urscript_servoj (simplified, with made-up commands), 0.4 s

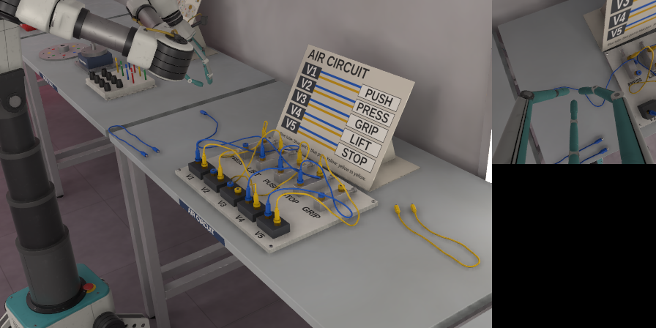R joints 55 44 -71 123 45 -103 -140, 550 -195 165, 30 -19 -93, -84 -51 -17, 23, tips 0 -18 199, 16 9 199, -15 9 200. Torso joints 518. Base. Camera -545 -1766 902, 54 69 -48, 76 -64 -7
servoj([0.9569, 0.7603, -1.2327, 2.1469, 0.7838, -1.7998, -2.4466])
rq_move(222)
set_thumb([0.000, -0.018, 0.199])
set_index([0.016, 0.009, 0.199])
set_middle([-0.015, 0.009, 0.200])
set_torso([0.518])
set_base([0.000, 0.000, 0.0000])

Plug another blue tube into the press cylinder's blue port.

servoj([0.9610, 0.5853, -1.1153, 1.8885, 0.9754, -1.7505, -2.2827])
set_thumb([0.000, -0.019, 0.199])
set_index([0.016, 0.009, 0.200])
set_base([0.000, 0.000, 0.0001])
